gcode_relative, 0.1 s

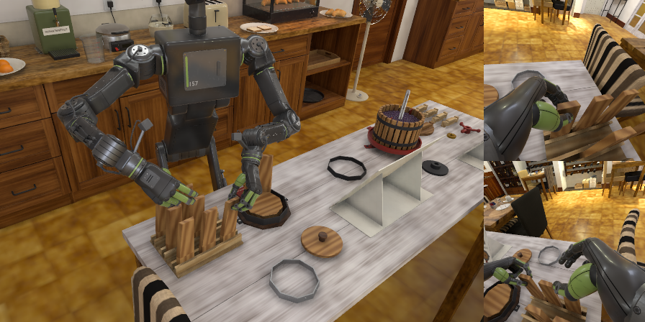R 589 -229 1051, -20 68 -71, 97 26 -3, 34, tips 15 23 124, 23 71 126, 6 71 125, -10 40 66, -21 39 60. L 546 -76 927, 8 -70 -71, -97 -23 11, 8, tips 16 -37 125, 22 -61 124, 5 -60 122, -10 -40 66, -21 -39 60. Base. Camera 1362 -444 1679, -75 36 -55, 41 91 4

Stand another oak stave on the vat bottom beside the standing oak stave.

T1 G91 G1 X0.0 Y0.0 Z0.0 A0.0 B0.0 C0.0 S33.9
T2 G91 G1 X0.0 Y-0.3 Z3.2 A0.2 B0.2 C0.0 S0.0
